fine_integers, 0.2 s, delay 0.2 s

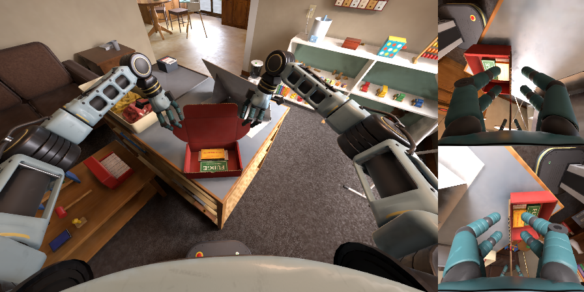R 566 -142 1011, -7 31 -95, -100 0 8, 32, tips 19 -24 131, 19 24 131, -19 25 131, -19 -24 131. L 567 147 1011, -8 -31 -95, 100 0 -8, 32, tips 19 24 131, 19 -24 131, -19 -24 131, -19 24 131. Base. Head -3 53. Camera 130 -4 1420, 60 -3 -80, -5 -100 0
56593,-14152,101105,-20664,20987,4129,3195,1853,-2422,13098,1857,2392,13104,-1857,2450,13131,-1857,-2386,13135,56654,14749,101086,20749,20952,-4120,3203,1852,2415,13121,1857,-2408,13112,-1857,-2420,13085,-1857,2404,13115,0,0,0,-506,9188

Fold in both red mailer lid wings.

56523,-13835,100084,-20656,20982,4120,3206,1853,-2421,13135,1857,2447,13153,-1857,2441,13137,-1857,-2304,13079,56595,14471,100147,20744,20938,-4120,3208,1853,2396,13147,1857,-2448,13147,-1857,-2454,13161,-1857,2384,13149,5,6,-1,-496,9186
